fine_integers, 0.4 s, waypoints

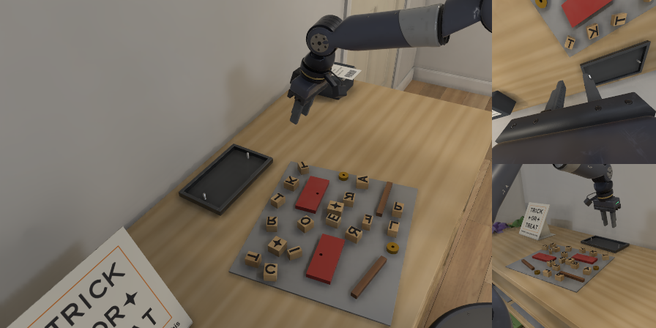R 701 156 978, 28 5 -96, -12 99 2, 36. Camera 138 851 1553, 58 -52 -63, -71 -70 -7
70060,15575,97766,-1623,28553,455,3629

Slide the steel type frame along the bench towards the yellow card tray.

80578,19176,94737,-2275,27217,499,2178
